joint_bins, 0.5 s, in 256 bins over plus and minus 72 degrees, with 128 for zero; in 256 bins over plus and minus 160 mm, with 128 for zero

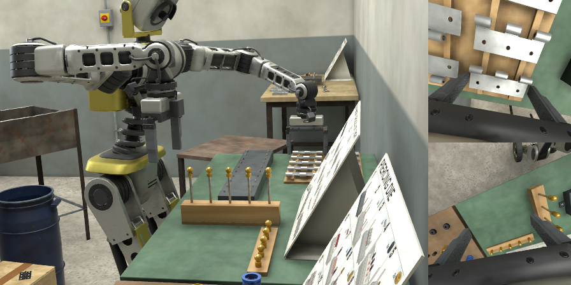R joints 38 103 -34 114 101 -90 16, 312 -454 216, 0 0 -100, 0 100 0, 110. L joints 75 63 -95 90 -97 72 -52, 447 364 24, 0 0 -100, -99 -16 0, 110. Torso joints 432. Base. Camera 875 -1592 511, -36 91 -22, 93 36 -5

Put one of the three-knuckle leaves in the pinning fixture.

128 128 128 128 128 128 128 255 128 128 128 128 128 127 128 211 128 128 128 128
